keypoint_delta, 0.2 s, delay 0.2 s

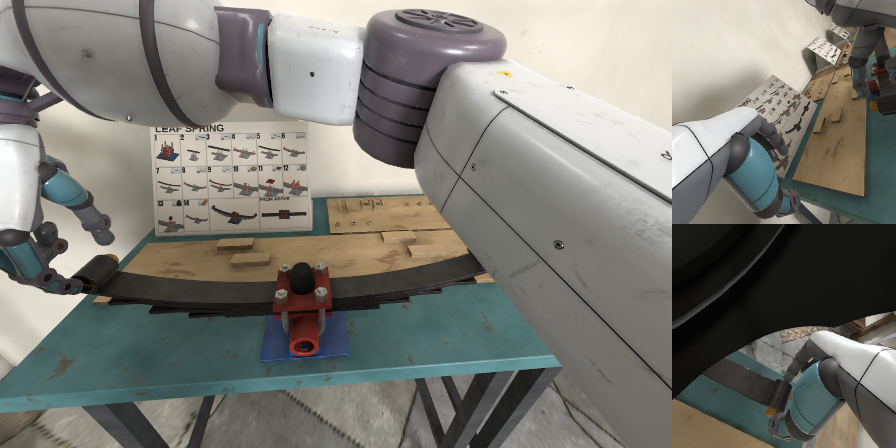R -336 218 274, -1 95 31, 4 31 -95, 35, tips 21 19 153, 21 96 154, 9 54 93. L -529 205 405, 19 97 18, -69 26 -68, 57, tips 21 -19 153, 30 -97 155, 6 -96 155. Base. Head -4 31. Camera 391, 0 52 86, 100 0 0

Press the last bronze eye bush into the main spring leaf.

R496472502517506489500501488t500500500i500501500m500500500 L500500500502499503496502497t500500500i500500500m500500500 B500500500
